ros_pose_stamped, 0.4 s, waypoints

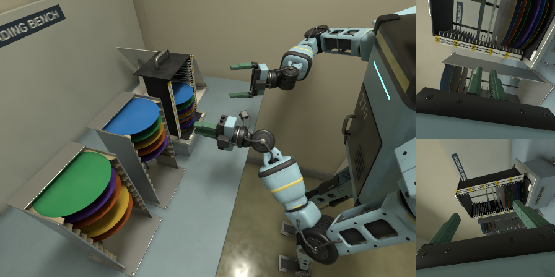R 505 -141 260, 93 37 0, 0 -1 -100, 110. L 563 96 224, 100 -1 0, 0 1 -100, 16. Base. Camera 361 543 694, 24 -64 -73, -95 -31 -4
right_pose: {position: {x: 0.5048, y: -0.1414, z: 0.2601}, orientation: {x: -0.587, y: 0.396, z: -0.398, w: 0.584}}
right_gripper: {position: 0.1100}
left_pose: {position: {x: 0.5633, y: 0.0959, z: 0.2240}, orientation: {x: -0.497, y: 0.505, z: -0.501, w: 0.497}}
left_gripper: {position: 0.0160}
base: {forward: 0.0000, left: 0.0000, turn_left: 0.000}

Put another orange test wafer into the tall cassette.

right_pose: {position: {x: 0.5047, y: -0.1413, z: 0.2600}, orientation: {x: -0.587, y: 0.396, z: -0.398, w: 0.584}}
left_pose: {position: {x: 0.5611, y: 0.2589, z: 0.2054}, orientation: {x: -0.497, y: 0.504, z: -0.501, w: 0.499}}
